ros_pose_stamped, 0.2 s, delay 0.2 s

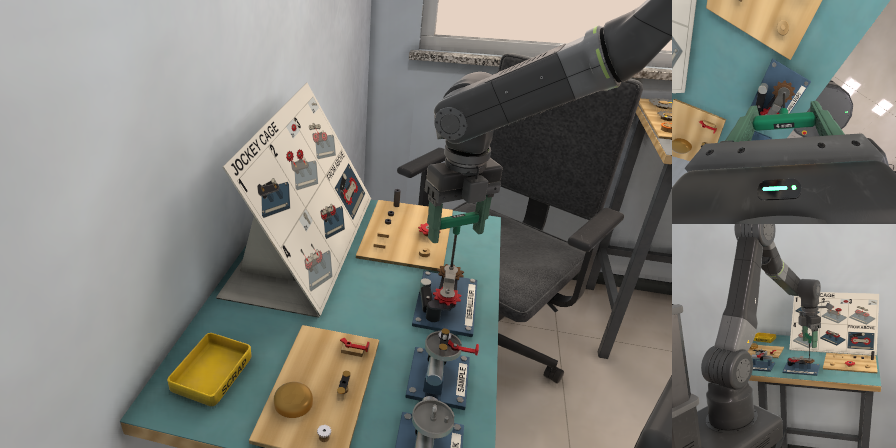R 530 30 133, -1 0 -100, -47 -88 1, 75. Base. Camera 152 750 635, 57 -63 -53, -74 -68 1
pose: {position: {x: 0.5305, y: 0.0299, z: 0.1329}, orientation: {x: 0.970, y: -0.244, z: -0.002, w: 0.003}}
gripper: {position: 0.0750}
base: {forward: 0.0000, left: 0.0000, turn_left: 0.000}

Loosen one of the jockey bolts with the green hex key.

pose: {position: {x: 0.5308, y: 0.0301, z: 0.1385}, orientation: {x: 0.858, y: -0.513, z: -0.002, w: 0.000}}
gripper: {position: 0.0652}
base: {forward: 0.0001, left: 0.0000, turn_left: 0.000}
